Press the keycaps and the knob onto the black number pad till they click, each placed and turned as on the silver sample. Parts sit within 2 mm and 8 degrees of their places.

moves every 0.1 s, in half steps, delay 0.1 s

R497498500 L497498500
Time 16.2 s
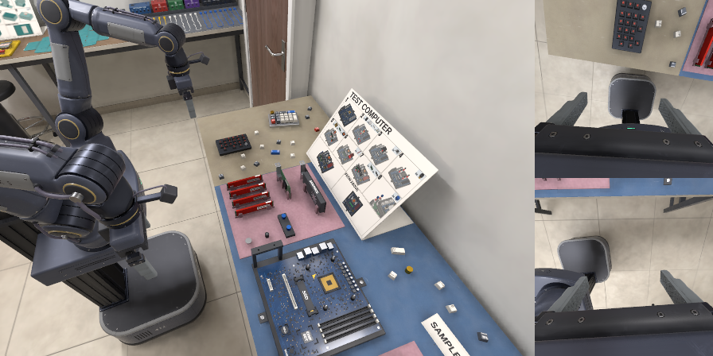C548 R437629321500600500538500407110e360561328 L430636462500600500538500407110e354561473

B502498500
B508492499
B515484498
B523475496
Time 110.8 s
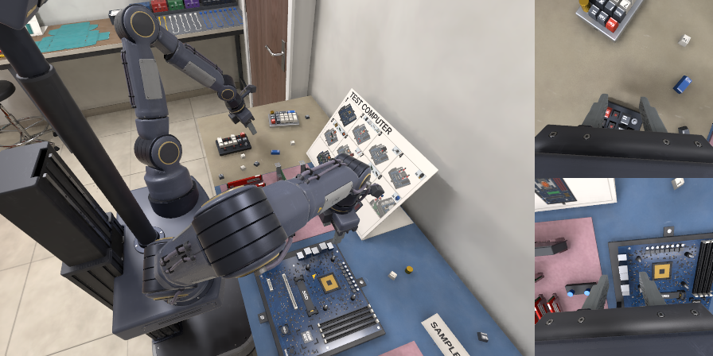C548 R542661349500600500531500405047e492571297 L482677482529594520558500418048e415565450

L571498483473440525500
L579500459465426526500
L572500439460422523500
L553516424459428517500
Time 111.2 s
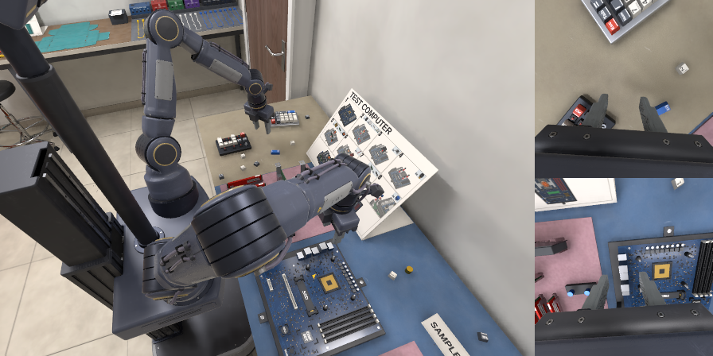C548 R542661349500600500531500405047e492571297 L496677478507599510585500448048e431571457

L543536414462434511500
L527548428471452505500
L513544457484474501500
L503540480491488498500
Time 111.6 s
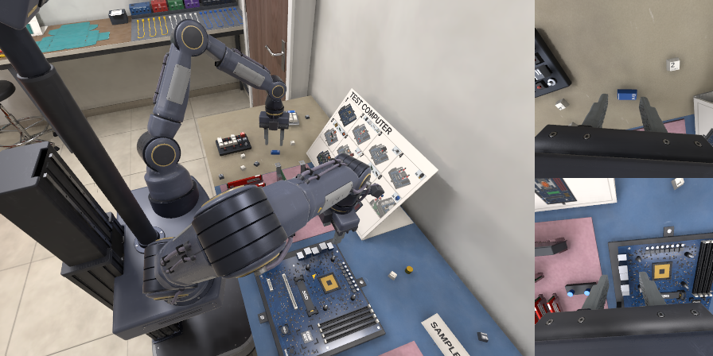C548 R542661349500600500531500405047e492571297 L506684462498599483600501493048e446579461

L500536493
L498524499
hold
hold
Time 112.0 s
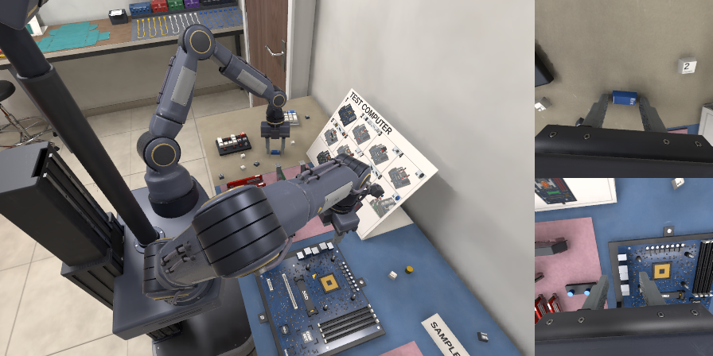C548 R542661349500600500531500405047e492571297 L506691460499598481600500496048e448581462

L497498500
L497498500500500500487
hold
hold
hold
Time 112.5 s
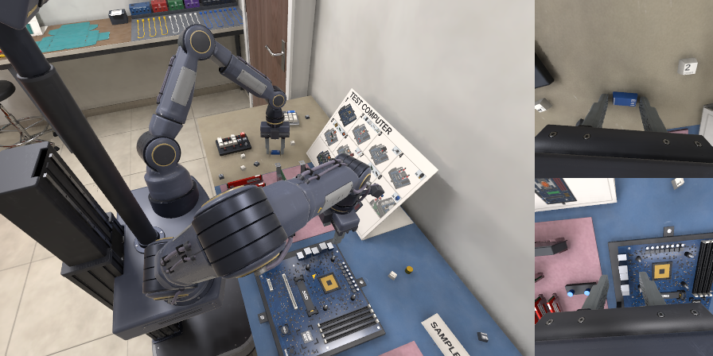C548 R542661349500600500531500405047e492571297 L506691460499598481600500496037e448581462

hold
L500484500
L498464499
L488446499500498500500
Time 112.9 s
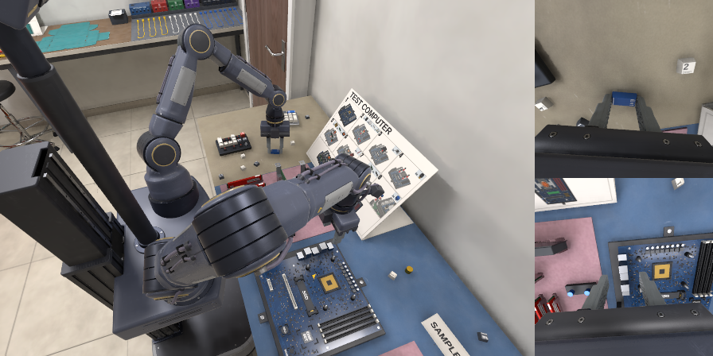C548 R542661349500600500531500405047e492571297 L506687460499598481600500496037e446580462

L470438500500494500500
L439446501500488500500
L408462503500482500500
L390480502500478500500
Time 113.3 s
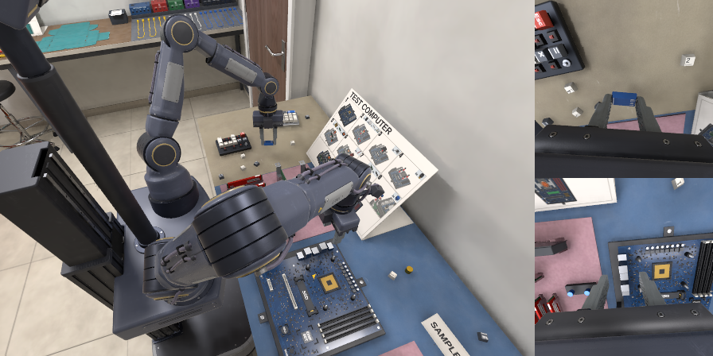C548 R542661349500600500531500405047e492571297 L494677461501598481600500505037e433571457

L389492504500478500500
L388498502500478500500
L389500504499480502500
L395502503499480502500
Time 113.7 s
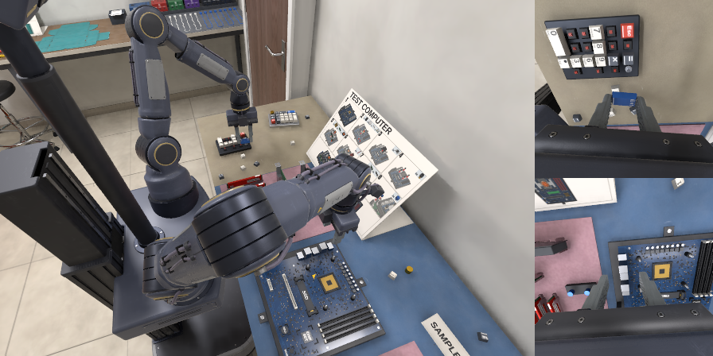C548 R542661349500600500531500405047e492571297 L473676461504598481598499519037e420565451

L405506503500482500500
L429518501502486501500
L457530500
L483526499499498502500
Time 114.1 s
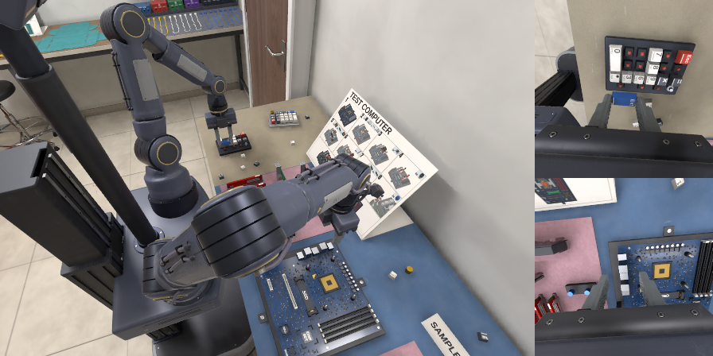C548 R542661349500600500531500405047e492571297 L456679462506598482595499530037e409562443

hold
hold
hold
hold
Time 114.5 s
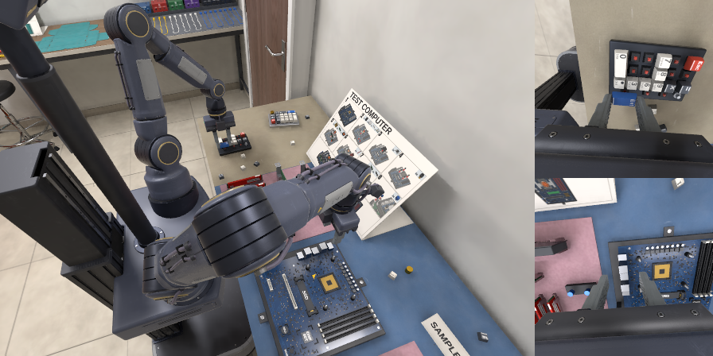C548 R542661349500600500531500405047e492571297 L455681462506598482595500531037e411563445

hold
hold
L500500500
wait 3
L498506499
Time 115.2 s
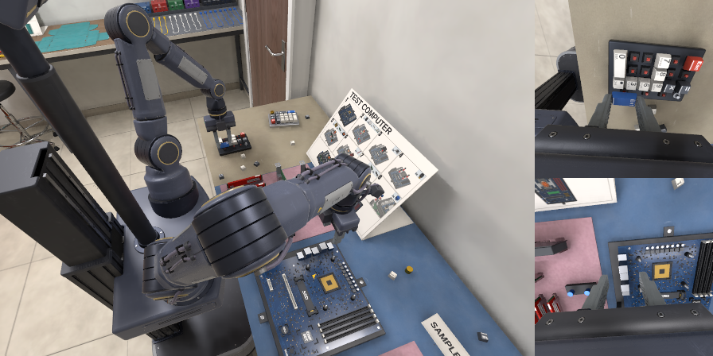C548 R542661349500600500531500405047e492571297 L455681462506598482595500531037e411563445

L498514499
L497516500
L497512500
hold
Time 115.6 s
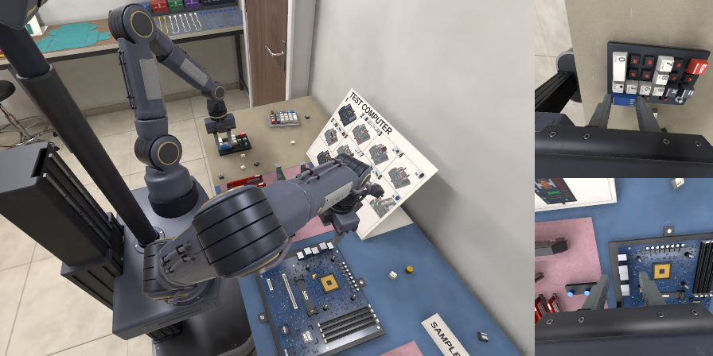C548 R542661349500600500531500405047e492571297 L455684463506598482595500531037e413564447

hold
hold
L498500499500498500511
hold
hold
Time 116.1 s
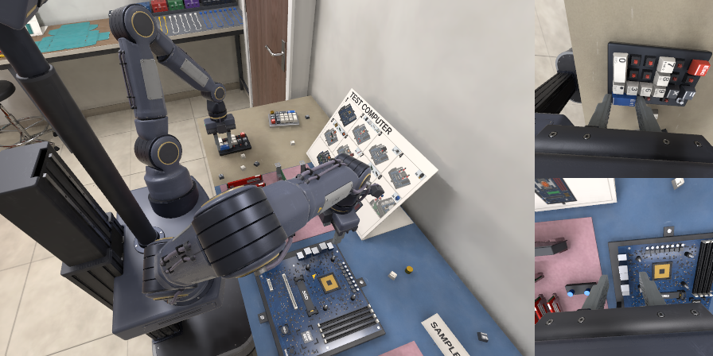C548 R542661349500600500531500405047e492571297 L455685462506598482595500532037e413564448

L498498499
hold
hold
L498492499
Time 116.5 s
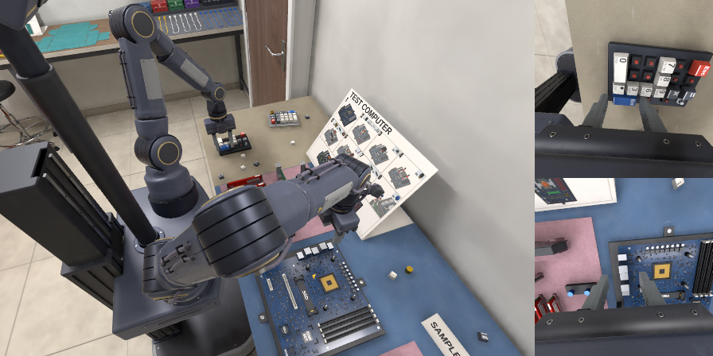C548 R542661349500600500531500405047e492571297 L455685462506598482595500532048e413564448

L497482498
L483478489
L462484481
L460498480
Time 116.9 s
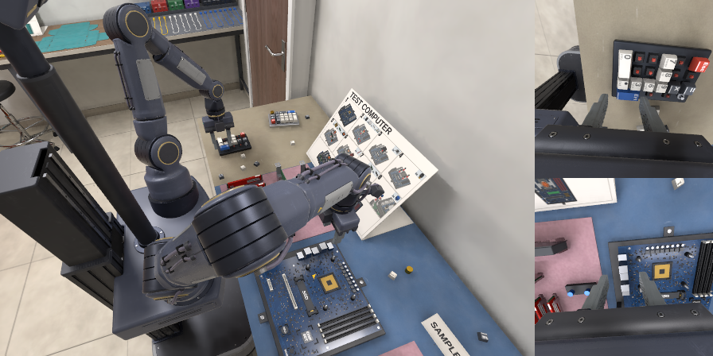C548 R542661349500600500531500405047e492571297 L453681461506598482595500531048e410562445

L477510487
L492514497
hold
hold
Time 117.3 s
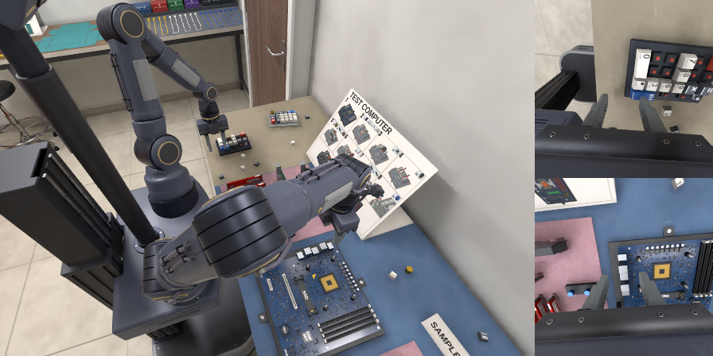C548 R542661349500600500531500405047e492571297 L449683459506598482595500531048e408562442

L497492500500500500481
L498480496
L502470481498500499500
L506470459496500499500
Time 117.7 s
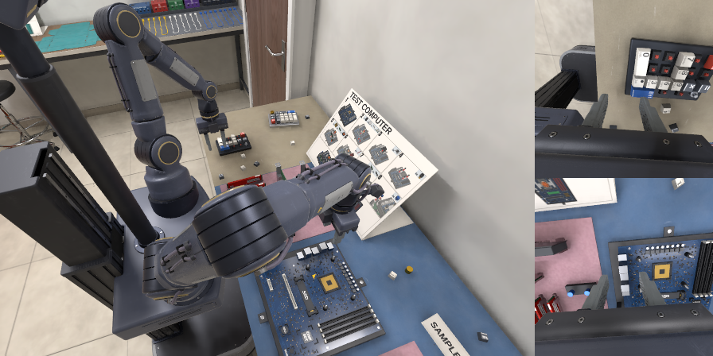C548 R542661349500600500531500405047e492571297 L449679458507598481595500532048e405561439

L515482421488496496500
L522496389484496495500
L524516380482496494500
L521534390483496492500
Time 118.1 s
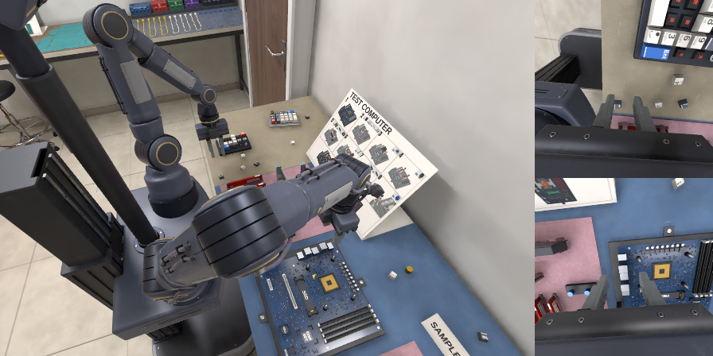C548 R542661349500600500531500405047e492571297 L453678438510596472594500534029e403560436

L514542425488496496500
L507542458492496497500
L502540484
L498536493498500499500
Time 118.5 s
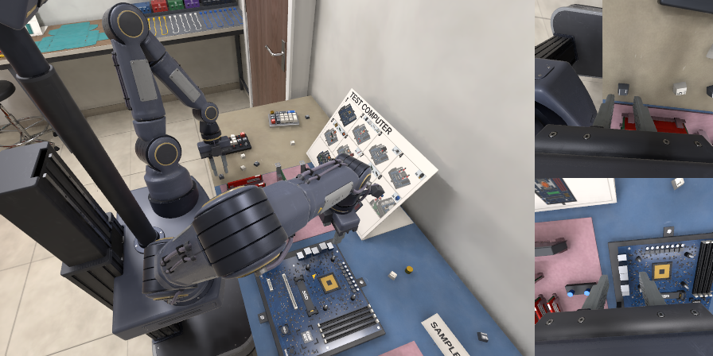C548 R542661349500600500531500405047e492571297 L455687427513593467593500536029e412563445

L498522499
hold
L498500499
hold
L498500499500500500487
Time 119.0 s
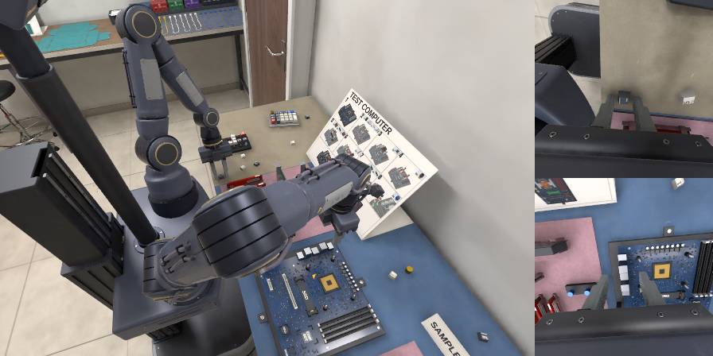C548 R542661349500600500531500405047e492571297 L455690427513593467593500536029e416564448

hold
hold
hold
L498496499
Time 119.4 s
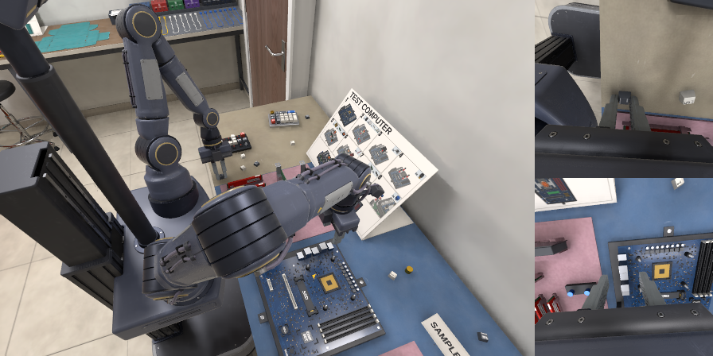C548 R542661349500600500531500405047e492571297 L455690427513593467593500536018e416564448

L498480499
L500460503
L505444516
L512440534500502500500
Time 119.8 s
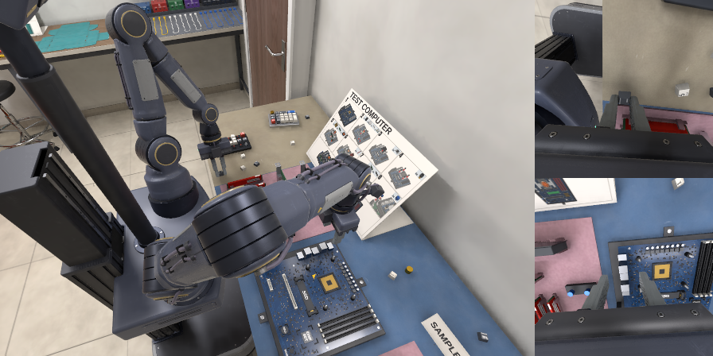C548 R542661349500600500531500405047e492571297 L456683428513593467593500536018e408561441

L525454567
L537474593500504500500
L542488610500504500500
L542496613500504500500
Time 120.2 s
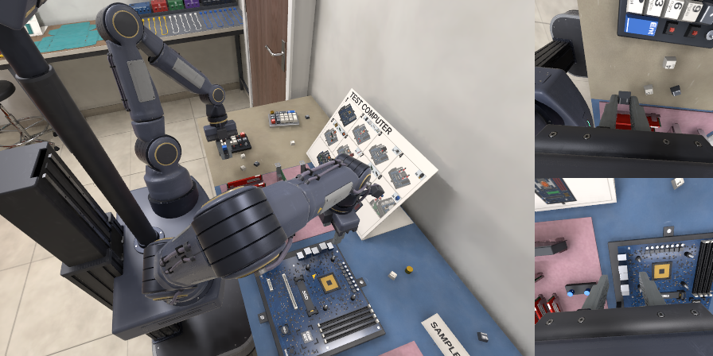C548 R542661349500600500531500405047e492571297 L463676446512593466594500534018e410562443

L540500606500504500500
L535504592
L523516563501502498500
L513528532e521522536
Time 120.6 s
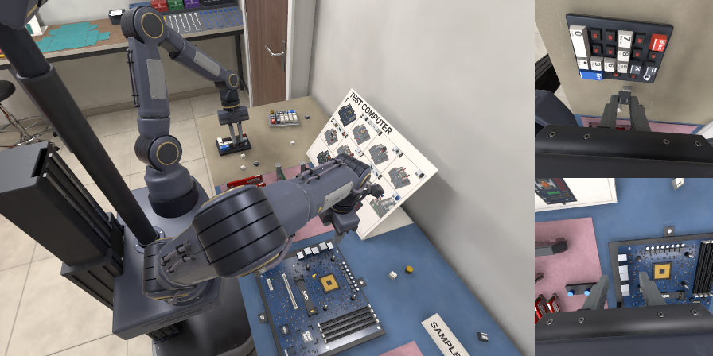C548 R542661349500600500531500405047e492571297 L470677464511593466595500532018e418566451

L504522511
hold
hold
hold
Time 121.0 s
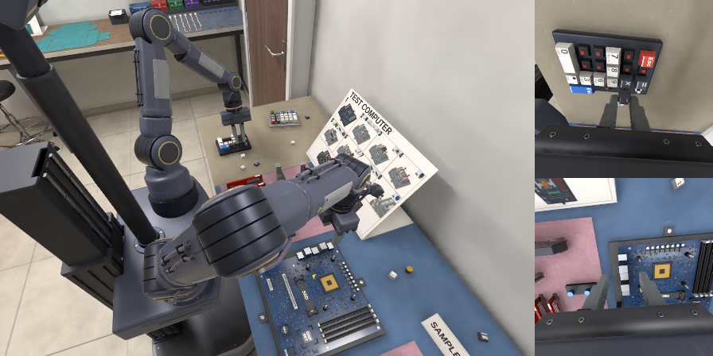C548 R542661349500600500531500405047e492571297 L471681467511593466595500531018e420569456

hold
hold
L498508499
L498514499
L498514499
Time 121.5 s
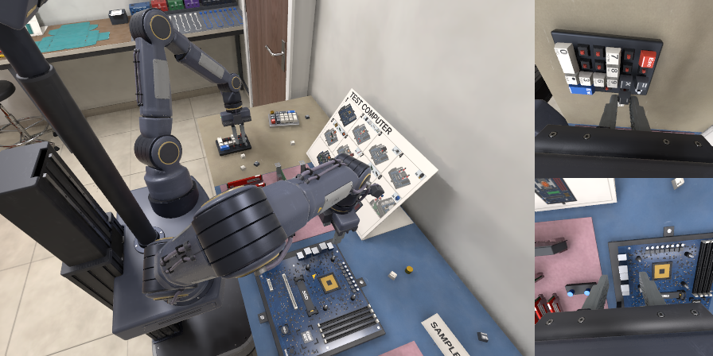C548 R542661349500600500531500405047e492571297 L471682467511593466595500531018e421569457

L500508497
hold
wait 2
L500498500500500500511
hold
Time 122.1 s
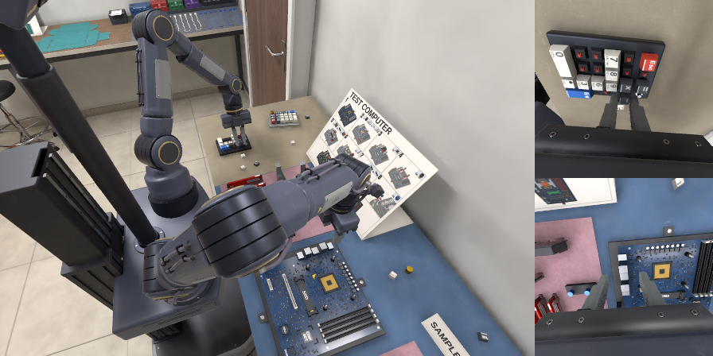C548 R542661349500600500531500405047e492571297 L471684467511593466595500531018e422570458

hold
hold
hold
hold
L496490499
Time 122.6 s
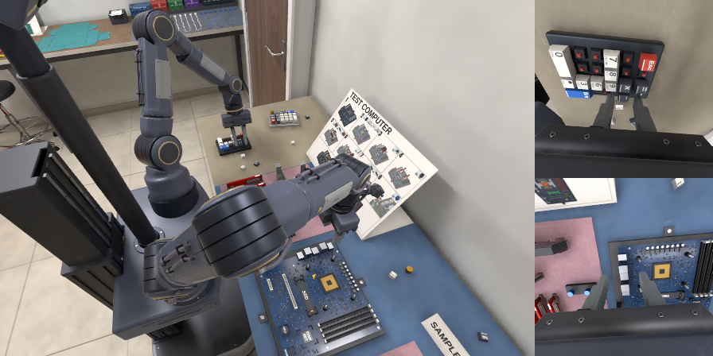C548 R542661349500600500531500405047e492571297 L471684467511593466595500531029e422570458

L492482497
L480482493
L471490488
L476504492
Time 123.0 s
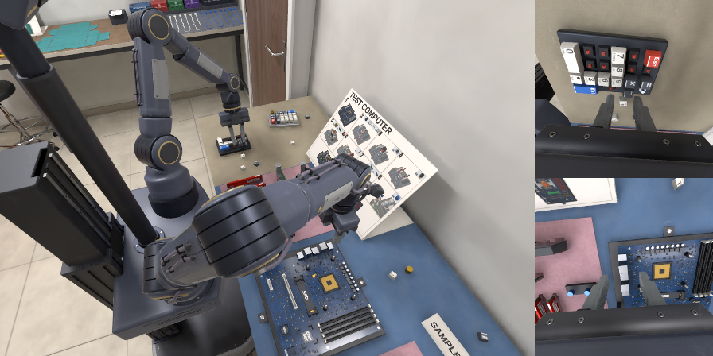C548 R542661349500600500531500405047e492571297 L468681466511593466595500531029e419568455

L488514496
L497512500
hold
hold
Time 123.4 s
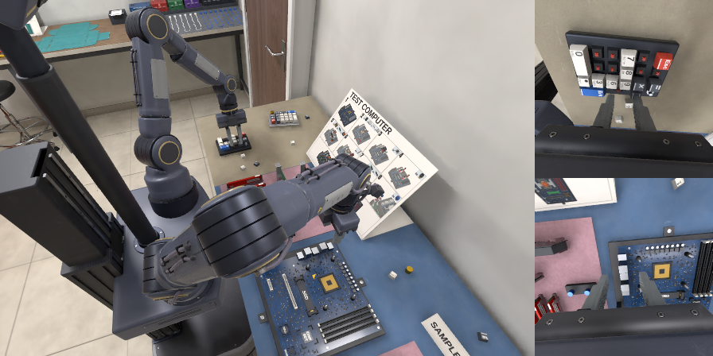C548 R542661349500600500531500405047e492571297 L467682465512593466595500531029e419568455

L498492499
L496476502
L484456511502500501500
L467444523504500501500
L435462546508500503500
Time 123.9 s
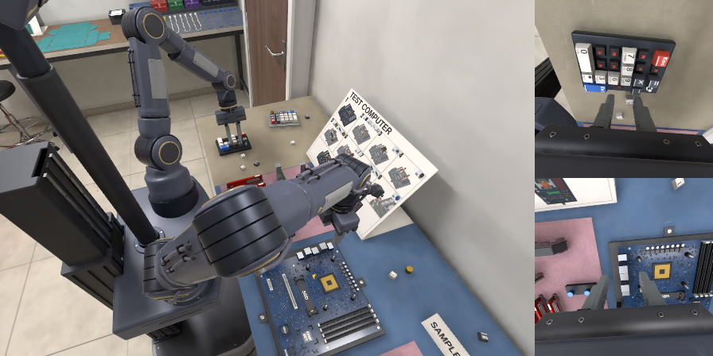C548 R542661349500600500531500405047e492571297 L465676467511594467595500531029e414565450

L409484567512500504500
L394498580514500505500
L395498578512500504500
L394494580512500504500
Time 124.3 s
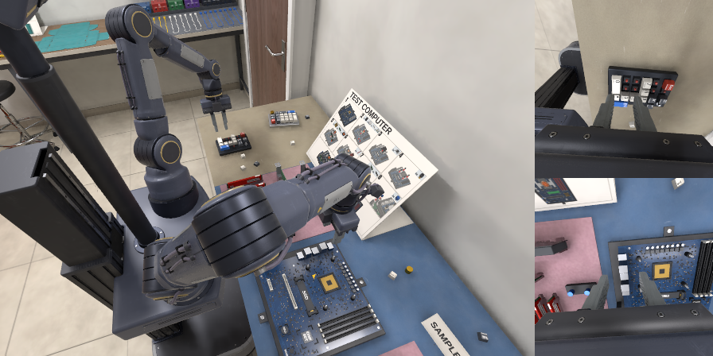C548 R542661349500600500531500405047e492571297 L446673481509596474595500531029e410563447

L394488580514500505500
L392482579514500505500
L393478577514500505500
L396478577514500505500
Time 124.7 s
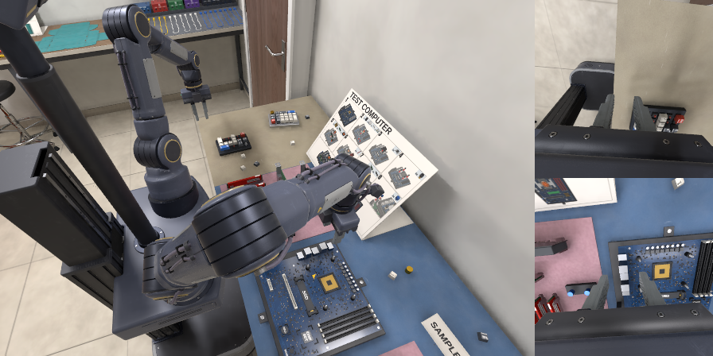C548 R542661349500600500531500405047e492571297 L424670498506598483595499532029e409564448

L394476580514500505500
L393476582514500505500
L394476580514500505500
L400476572514500505500
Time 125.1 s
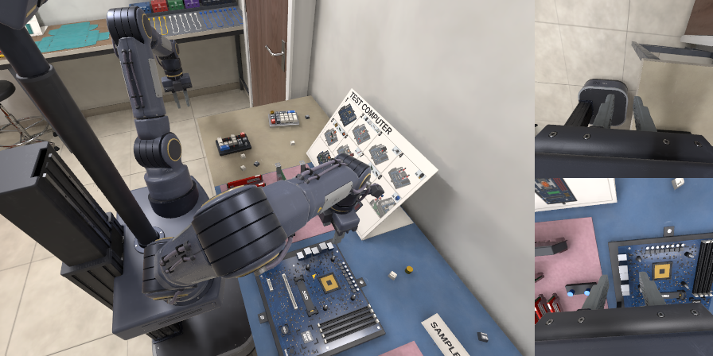C548 R542661349500600500531500405047e492571297 L405666513503600491595500531029e409566452

L412478563512500504500
L438484546510500503500
L467492523
L487496508
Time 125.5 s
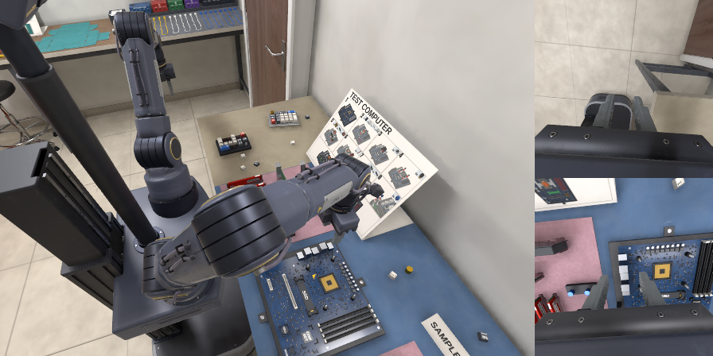C548 R542661349500600500531500405047e492571297 L386661527500600500595500531029e407571459

hold
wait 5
L498498496
hold
hold
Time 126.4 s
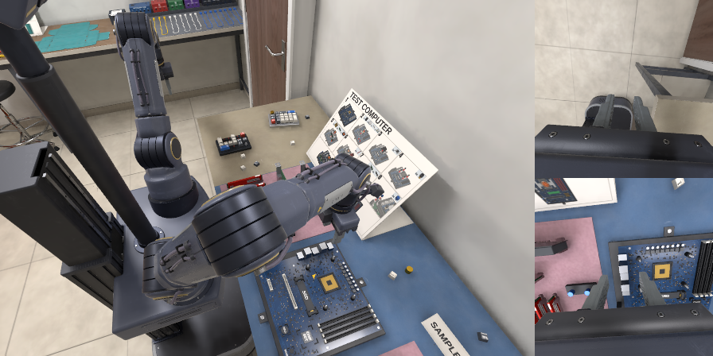C548 R542661349500600500531500405047e492571297 L385661528500600500595500531029e407571459

hold
R511504488501502498481
R530508477501506496500
R560516460502512491500
R585524444502516487500
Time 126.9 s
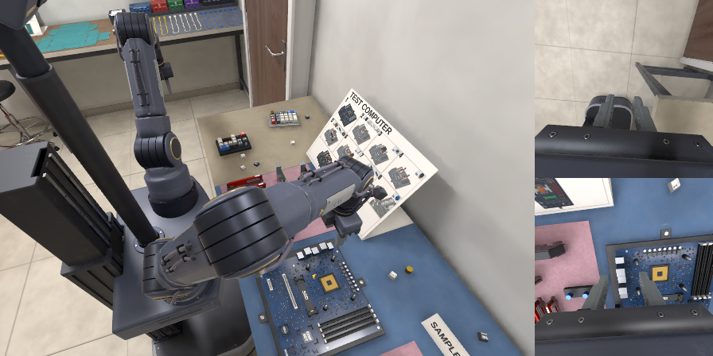C548 R546662347502600500528500404047e494572296 L385661528500600500595500531029e407571459

R599528432504520485500
R602528432504520485500
R601526434502520484500
R597524436502518484500e535536487 L498498499
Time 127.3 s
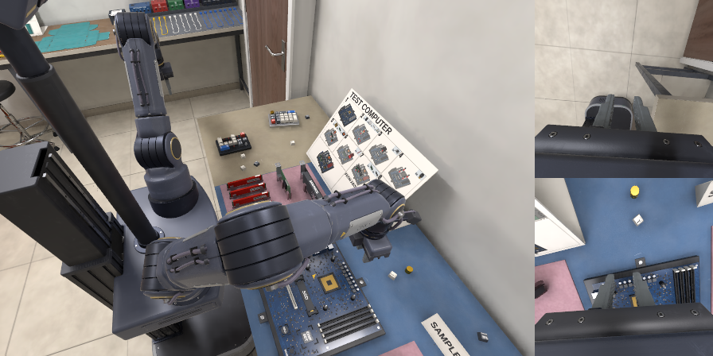C548 R564668335510599502516500401028e499577295 L385661528500600500595500531029e407571459

R601520434501520483500
R601514434501520483500
R601506434501520483500
R597500436501518483500
